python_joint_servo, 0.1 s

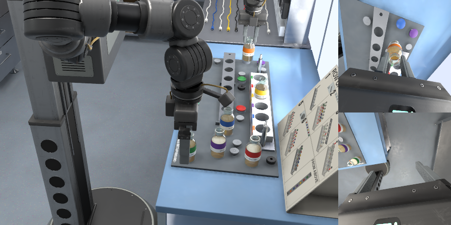R joints -18 125 18 117 -71 27 133, 395 -486 319, 0 0 -100, 0 -100 0, 110. L joints 104 36 -123 70 -70 19 35, 612 405 162, 0 0 -100, 100 2 0, 31. Torso joints 812. Base. Camera 426 -1216 915, -8 81 -58, 100 9 0
right.servo_j([-0.318, 2.177, 0.319, 2.050, -1.232, 0.474, 2.328])
right.gripper.move(0.110)
left.servo_j([1.810, 0.631, -2.139, 1.223, -1.228, 0.323, 0.608])
left.gripper.move(0.031)
torso.move(0.812)
base.move(0.000, 0.000, 0.000)

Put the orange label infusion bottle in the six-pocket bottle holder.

right.servo_j([-0.317, 2.176, 0.318, 2.051, -1.232, 0.473, 2.328])
left.servo_j([1.875, 0.612, -2.097, 1.302, -1.296, 0.329, 0.765])
left.gripper.move(0.022)
